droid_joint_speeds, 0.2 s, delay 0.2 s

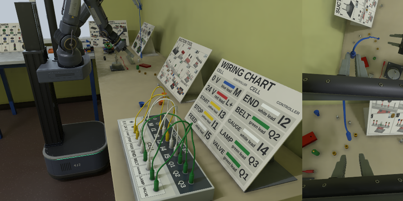R joints -24 22 -15 137 41 -26 -44, 448 -166 928, 69 1 -73, 5 -100 4, 28. L joints -21 46 57 56 -66 89 -26, 522 -95 1227, 47 -17 -87, -88 -12 -45, 11. Torso joints 502. Base. Camera 218 -1594 1267, 22 88 -42, 97 -25 0

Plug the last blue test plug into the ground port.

[-0.13, 0.05, -0.19, -0.23, 0.17, 0.30, -0.32, 0.74, 0.00, 0.00, 0.00, 0.00, 0.00, 0.00, 0.00, 1.00, 0.000, 0.000, 0.000, 0.00]
